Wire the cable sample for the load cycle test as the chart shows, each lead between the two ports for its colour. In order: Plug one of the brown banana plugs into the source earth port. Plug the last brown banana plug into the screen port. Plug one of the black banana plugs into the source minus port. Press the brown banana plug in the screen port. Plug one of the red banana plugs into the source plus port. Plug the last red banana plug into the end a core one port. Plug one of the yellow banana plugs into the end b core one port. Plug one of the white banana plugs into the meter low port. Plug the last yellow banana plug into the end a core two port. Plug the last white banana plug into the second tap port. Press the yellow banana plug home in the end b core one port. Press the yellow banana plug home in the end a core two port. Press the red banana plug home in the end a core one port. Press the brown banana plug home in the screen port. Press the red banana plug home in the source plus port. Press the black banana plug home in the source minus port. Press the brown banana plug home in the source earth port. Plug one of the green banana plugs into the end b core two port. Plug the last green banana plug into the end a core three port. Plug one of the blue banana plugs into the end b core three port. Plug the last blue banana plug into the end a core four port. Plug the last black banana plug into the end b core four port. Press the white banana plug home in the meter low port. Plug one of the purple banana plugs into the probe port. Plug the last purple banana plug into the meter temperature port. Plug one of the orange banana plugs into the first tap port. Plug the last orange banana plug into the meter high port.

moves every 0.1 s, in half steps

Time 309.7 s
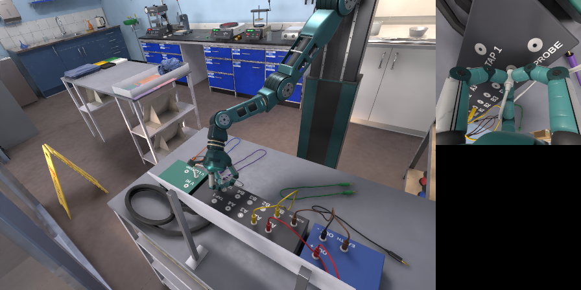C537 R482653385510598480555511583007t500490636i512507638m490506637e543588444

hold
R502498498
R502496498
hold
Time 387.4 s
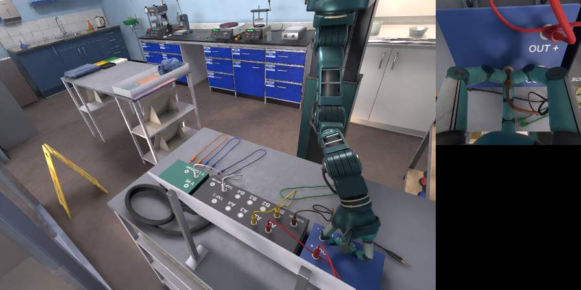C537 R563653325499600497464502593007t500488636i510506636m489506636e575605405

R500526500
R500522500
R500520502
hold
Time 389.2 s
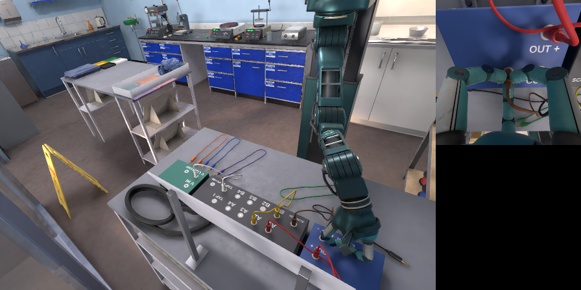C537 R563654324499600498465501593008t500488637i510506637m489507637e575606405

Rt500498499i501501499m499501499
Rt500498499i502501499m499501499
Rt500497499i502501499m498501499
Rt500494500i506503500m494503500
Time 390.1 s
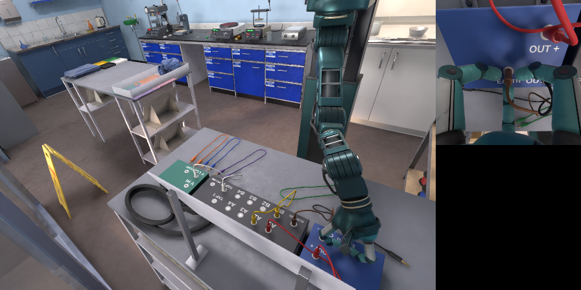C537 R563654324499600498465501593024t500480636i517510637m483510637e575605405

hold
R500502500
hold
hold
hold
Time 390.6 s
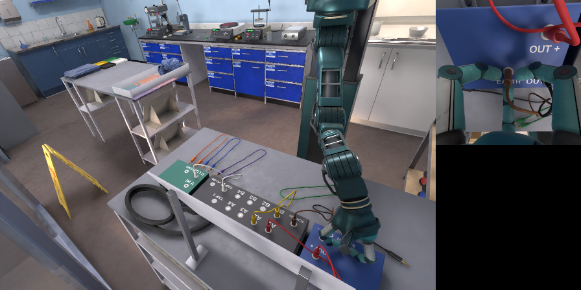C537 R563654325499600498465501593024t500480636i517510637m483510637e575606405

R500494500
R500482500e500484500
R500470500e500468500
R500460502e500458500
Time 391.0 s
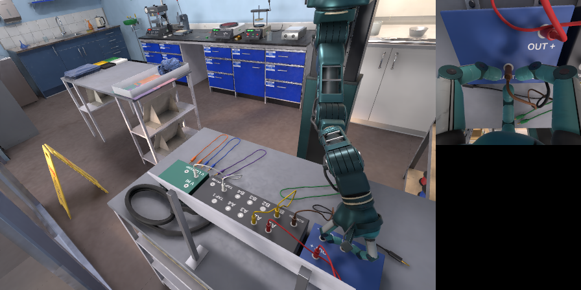C537 R563649324499600498465501593024t500480636i517510637m482510637e575602405

R500452502e500456500
R500446500e498454498
R500448500e498456498
R500454500e500458500
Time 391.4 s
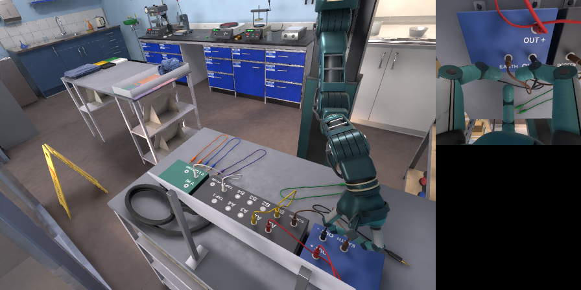C537 R563638325499600498465502593024t500480636i517510637m482510637e575593405

R500462500e500458500
R500462500e500458500
R500460502e500458500
R500458502e500456500
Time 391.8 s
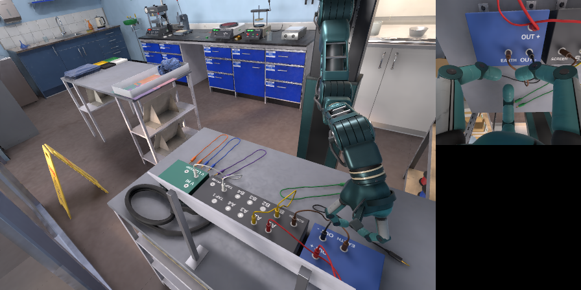C537 R563629325499600498465501593024t500480636i517510637m482510637e575584405

R500454500e500454500
R500452500e500454498
R500456500e500456500
R500458500e500456500
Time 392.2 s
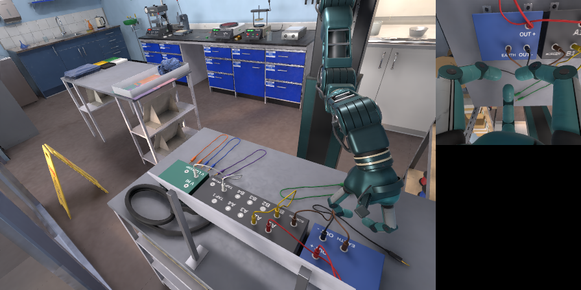C537 R563621325499600498465501593024t500480636i517510637m482510637e575574405

R500458500e500456500
R500456500e500456500
R500462500e500458500
R500470500e500460502
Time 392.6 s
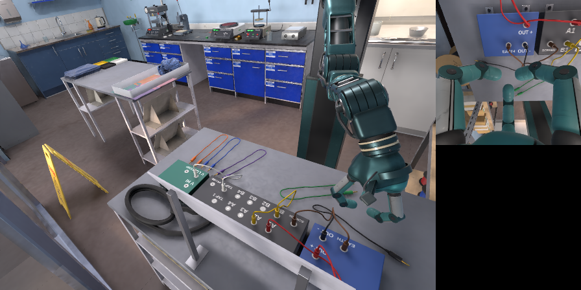C537 R563612325499600498465501593024t500480636i517510637m482510637e575564405

R500482500e500474502
R500494500
hold
hold
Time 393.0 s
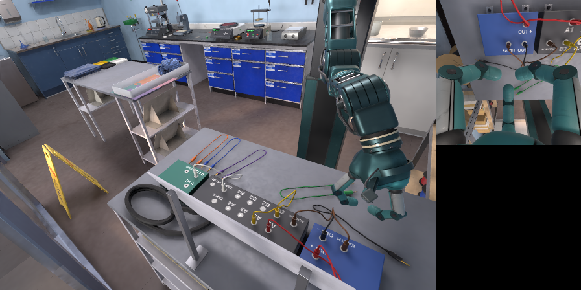C537 R563610325499600498465501593024t500480636i517510637m482510637e575561405

hold
R502498502494498502500
R503500508486494505500
R509506519477488510500
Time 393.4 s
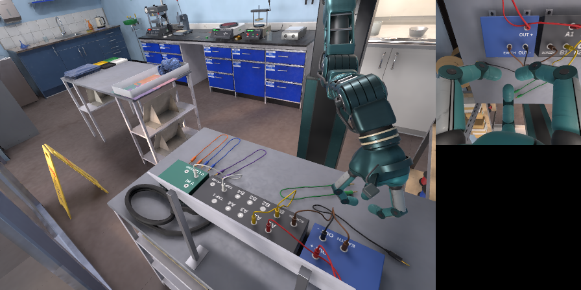C537 R563610325497600491462507592024t500480636i517510637m483510637e576565408

R514508525475484514500
R519512534475480516500
R521512536479476518500
R521514538482474519500
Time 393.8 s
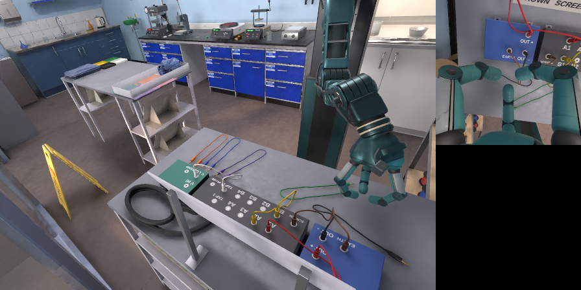C537 R566612331488596474448516584024t500480636i517510637m482510637e581581421

R521516538484474519500
R521518538486474519500
R521518538486472521500
R521518540488470521500
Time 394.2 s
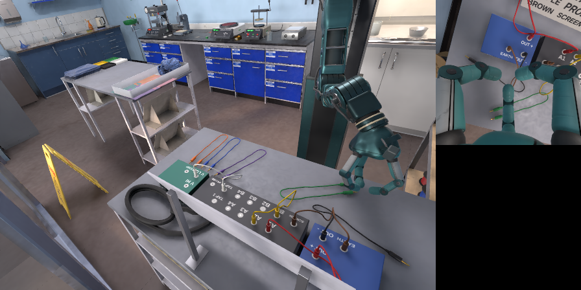C537 R571615339481590460430516570024t500480636i517510637m482510637e585590433

R519518540490472521500
R519518536490472519500
R518520531492472521500
R516520531494470522500
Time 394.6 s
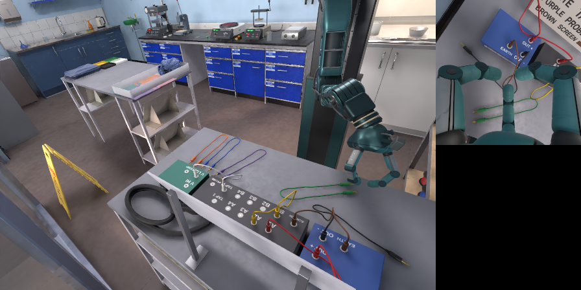C537 R576619347476582448413506550024t500480636i517510637m482510637e588595445

R516520531494470522500
R516520531494472522500
R516520529496472522500
R514520527498472522500
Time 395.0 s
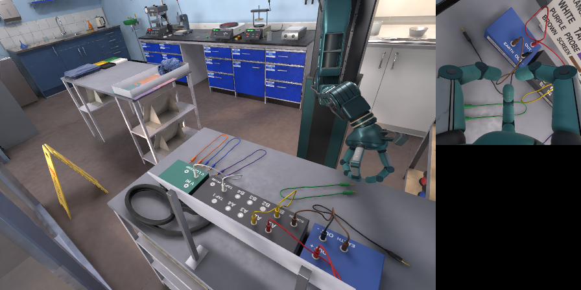C537 R579623353475576440405492530024t500480636i517510637m482510637e591598453

R512520525498470522500
R510522523498470522500
R510522523498470522500
R510520523498470520500
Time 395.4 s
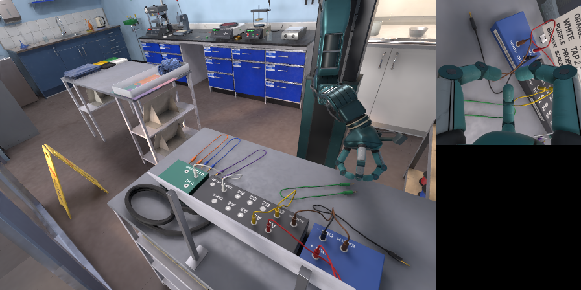C537 R582628358477571434403476508024t500480636i517510637m482510637e592600459

R508518523500470520500
R508520521500470520500
R509520519500470520500
R509520519500470520500
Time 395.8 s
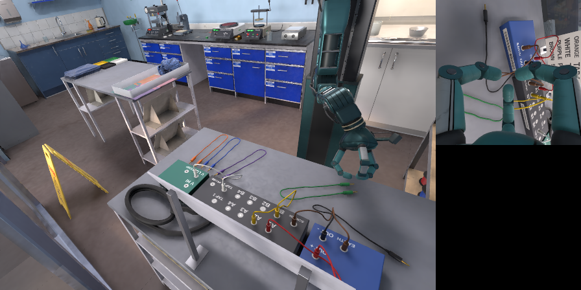C537 R583631362482568429407464489024t500480636i517510637m482510637e593600463

R509520519502470520500
R509520517502470520500
R509518515503468518500
R509518517503468518500
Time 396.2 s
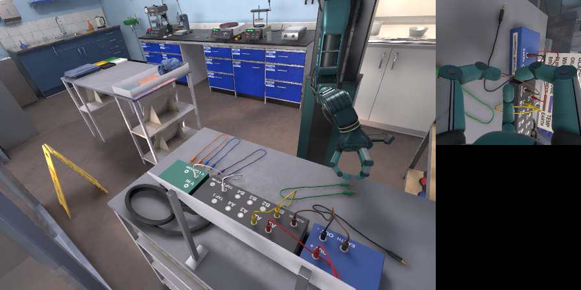C537 R586636366490567426421450465024t500480636i517510637m482510637e594601465

R507520517503468516500
R507522515503466516500
R507520515503466516500
R507518515503468516500
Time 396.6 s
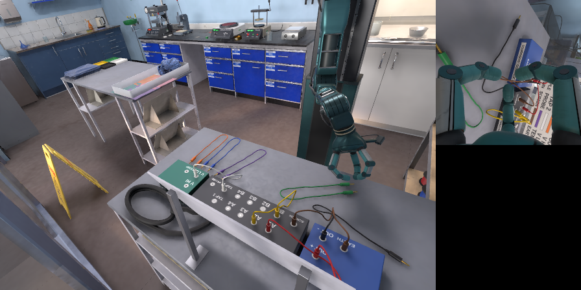C537 R588640369499567426436442449024t500480636i517510637m482510637e594601466

R507518515503468514500
R507520513503466514500
R505520510503466514500
R505520510503466512500
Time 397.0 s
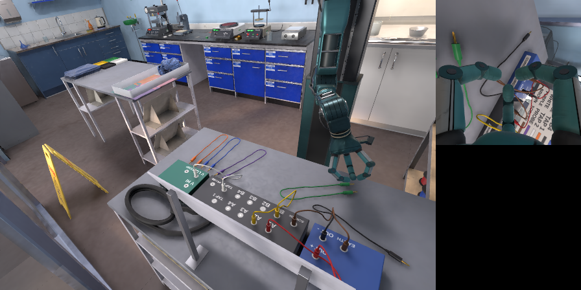C537 R590645372511569429461437433024t500480636i517510637m482510637e593601465

R505518510505466510500
R503520508505466510500
R503520508505466510500
R505522508505466510500
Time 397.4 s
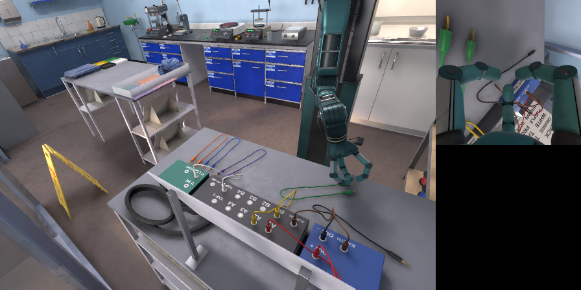C537 R591649374523573436484438423024t500480636i517510637m482510637e592600462

R505520508505464510500
R505520508507464509500
R503518508508466507500
R504518504508466505500
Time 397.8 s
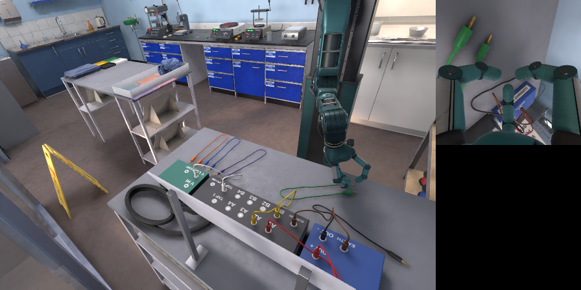C537 R592654377535578447509441419024t500480636i517510637m482510637e591599457

R504518504510464505500
R502518504512464503500
R502518502514466501500
R502520502518470499500
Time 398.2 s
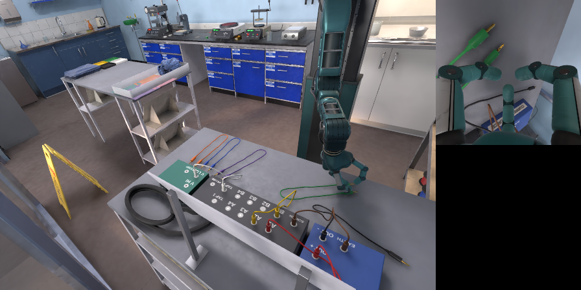C537 R593657378545581463528448420024t500480636i517510637m482510637e589597449

R502520502520476498500
R500518500520486498500
R500514500518494497500
R500508500
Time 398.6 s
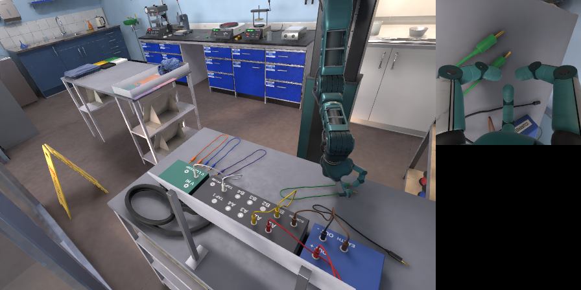C537 R594662378550584481537459417024t500480636i517510637m482510637e587592438

hold
R500500500500500500500
hold
hold
R500500500
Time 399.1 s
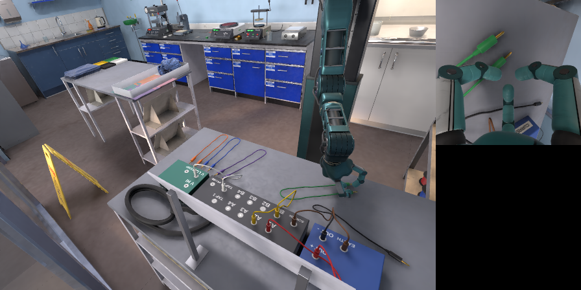C537 R594662378550584482537460416024t500480636i517510637m482510637e586592437

hold
R504506500502498500500
R508516501504492500500
R508520501502490500500
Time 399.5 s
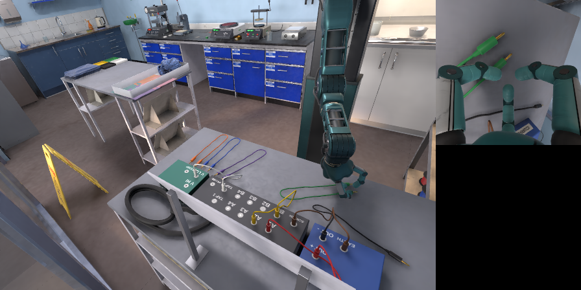C537 R594663379551585484539461417024t500480636i517510637m482510637e587591435

R504518500
R500514500502500500500
R500512504506500500500
R500510506510500501500
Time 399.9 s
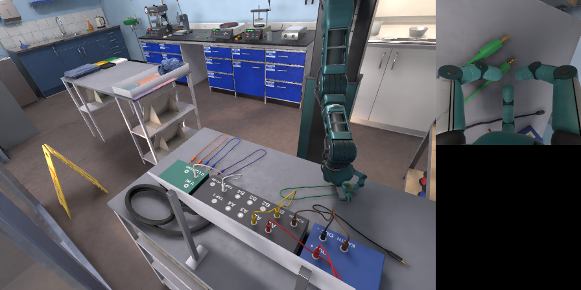C537 R595667379551585487541463417024t500480636i517510637m482510637e586590433

R500510504512500499500
R500510504512500499500
R500510502510500501500
R500508502508500501500
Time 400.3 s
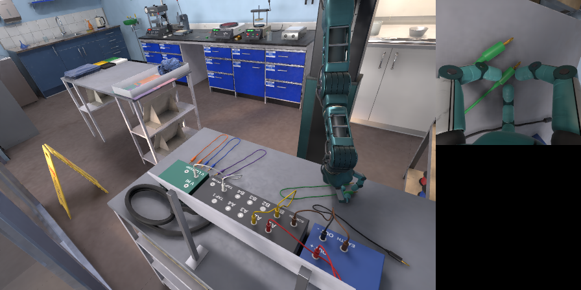C537 R595669380552585494541469414024t500480636i517510637m482510637e585586426

R500504504506500500500
R500502504504500500500
Rt500500501
hold
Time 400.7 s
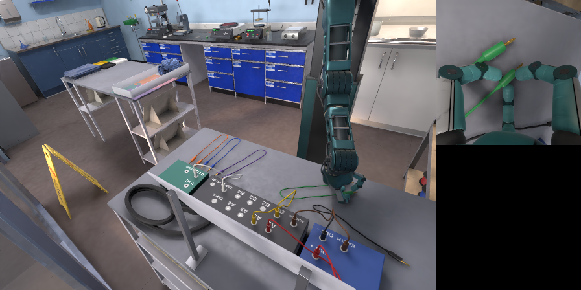C537 R595670381552586497541472413023t500480636i517510637m482510637e585584424

hold
hold
hold
R500500498t500499500
hold
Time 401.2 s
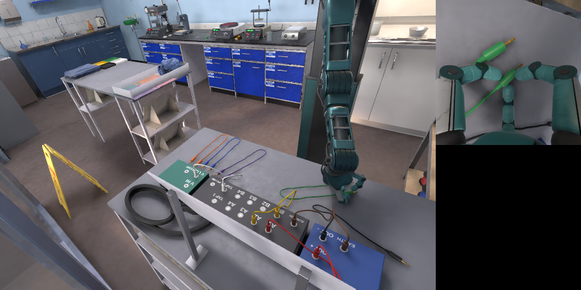C537 R595670381551586497541472413024t500480637i517510637m482510637e585584424

hold
hold
R500500498
R500500496
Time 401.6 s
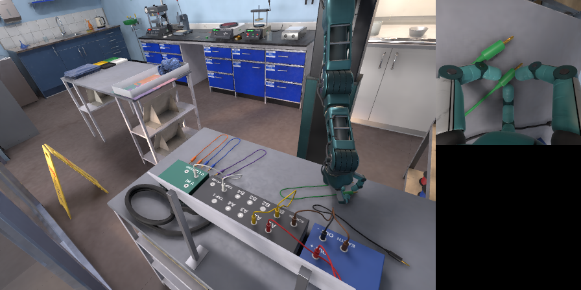C537 R595669380551586497541472413024t500479637i517510637m482510637e585583423

hold
hold
Rt500501500
hold
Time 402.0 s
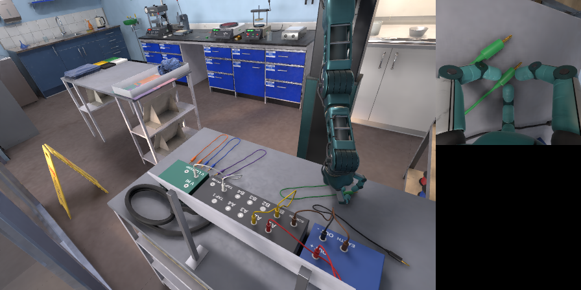C537 R595669380551586497541472413024t500480637i517510637m482510637e585583423

R500502500t500503500i497499500m503498500
Rt500505500i496497500m505497500
R500504500t500505500
Rt500504500i495497500m505497500
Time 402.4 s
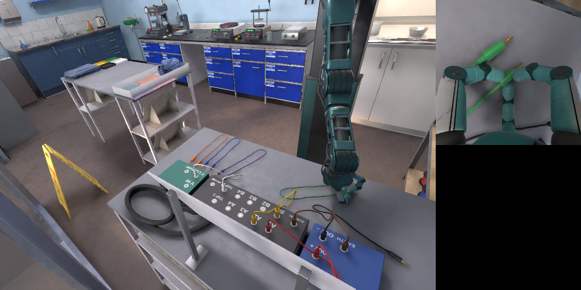C537 R595670380552586497541472413014t500485637i514508637m487508637e584582422

Rt500500499i499499499m502499499
Rt500501498i497498497m504498497
Rt500502498i496498497m504498496
Rt500501499i498499499m503498498
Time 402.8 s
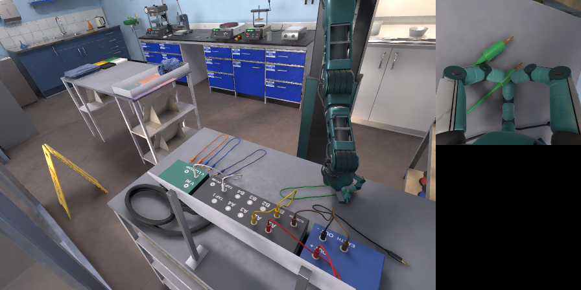C537 R595670380552586497541472413011t500485636i511507634m488507636e584582422

Ri500500501m502499498
Rt500502499m502498498
hold
R500500500m503498498
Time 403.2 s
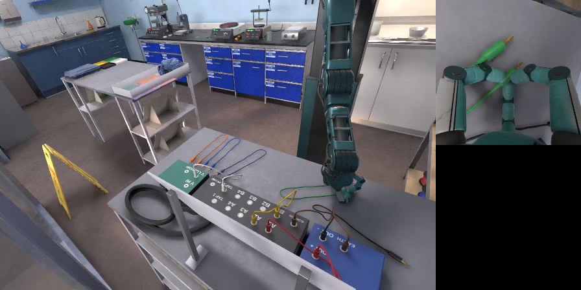C537 R595670380552586497541472413011t500485636i511506634m488507636e584582422

R500494498i500500501
R500486498i501500501m502498498
R500482500t500501499i501500501m501498498
R500480502m501498499
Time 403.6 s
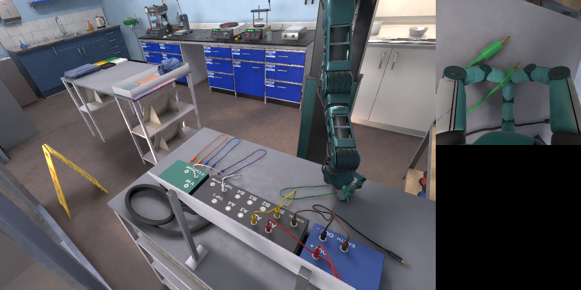C537 R595667380551586497541472413012t500485636i512507635m488507636e585584424

R500474500m501498499
R500472500t500502499i498499499m502497499
R500480500m502498499
Ri499499500m502498499
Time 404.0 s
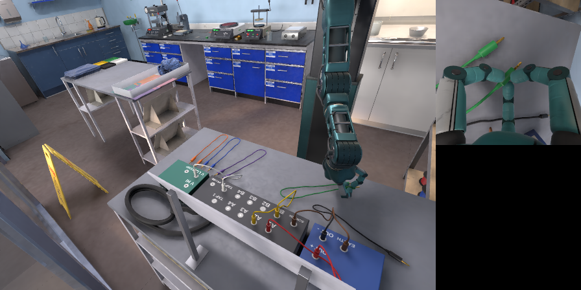C537 R595662380551586497541472413011t500485636i511506635m488507636e586586427

Rm502498498
Rm502497498
R498500500500502498500m502497498
R496500502500508494500i500500499m502497498
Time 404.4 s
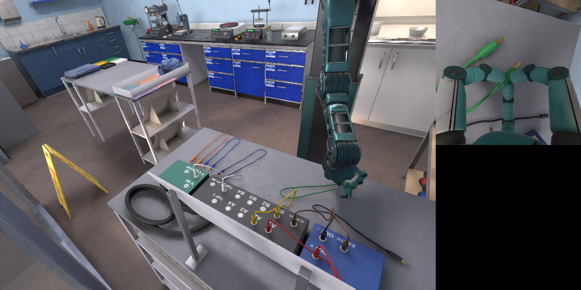C537 R595662380552585496540472413011t500485636i511506635m488507636e585586427

R492502505503514490500m502497498
R487502511505522484500m502497499
R483500511504528480500m502498499
R485502513502530478500m502498499
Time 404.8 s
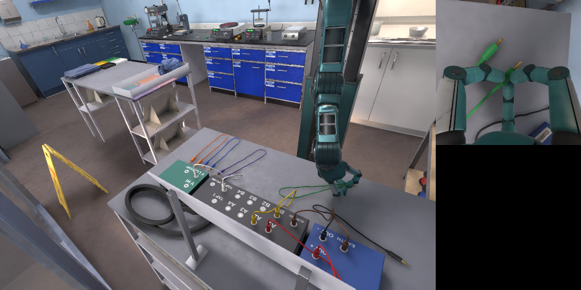C537 R592663382561578489520470407010t500485636i510506634m488507637e581587429

R487502513496530480500m501498498
R489500511487520493500m501498498
R493498510480512504500m501498498
R491494509477514510500m501498499
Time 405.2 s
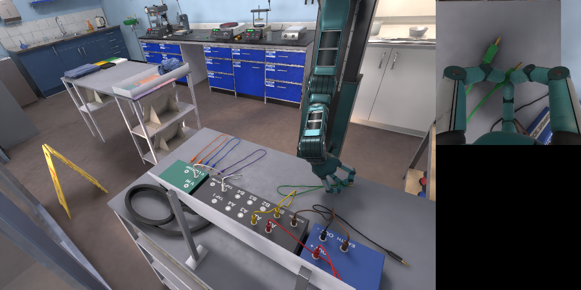C537 R590662383561574472506460409011t500485636i510506634m488507636e581592440

R483492511481520511500m501497499
R475490514485526509500m501497499
R469490518488530505500m502497499
R466490519492534503500m501497499
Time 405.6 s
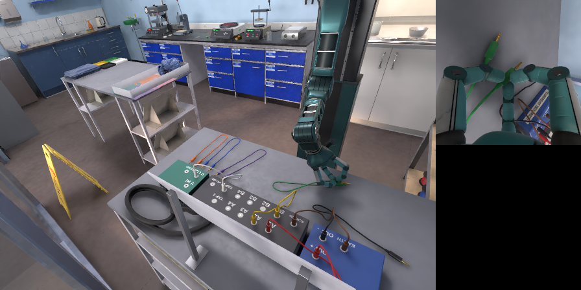C537 R584660386549573453491450414010t500485636i510506634m488507636e585598454

R466490519494536502500m501497499
R467490517496536500500m501498499
R469492518498534500500m501497499
R469492516500534500500m501497499
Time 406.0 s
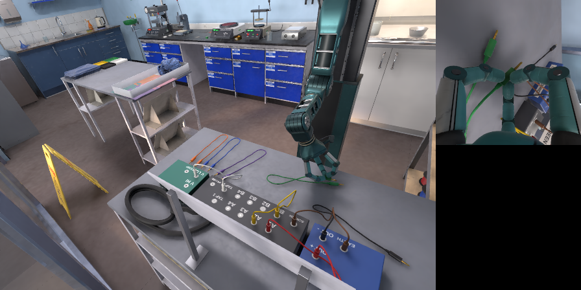C537 R577658389536572441472448419010t500485636i510506634m488507636e588600463

R469492516500536498500m501497498
R467492515500536498500m501497498
R467492515500536496500m501497499
R469494514500536496500m501497499
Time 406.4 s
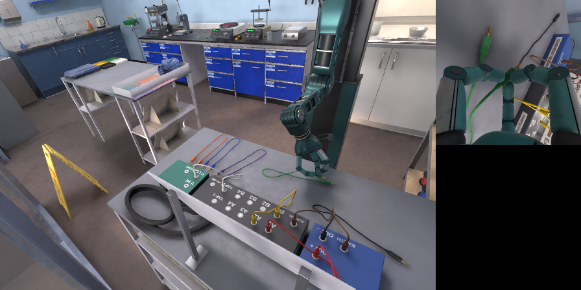C537 R570656393520572434450450430010t500485636i510506634m488507636e591601469

R469494512500536496500m501497499
R469494512500536494500m501497499
R469492510500536494500m501497499
R471494510500534494500m501497499
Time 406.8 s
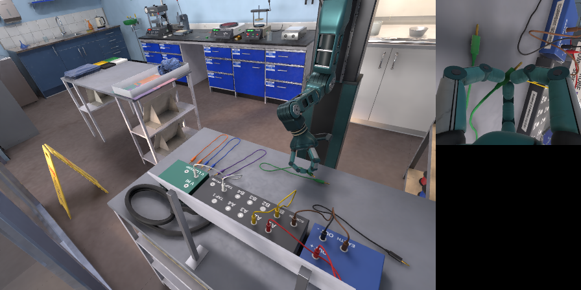C537 R563655395505572431431452446010t500485636i510506634m488507637e594601472

R475496508500530494500m501497499
R484498503500520496500m501497498
R494498500m501497498
Rm501497499
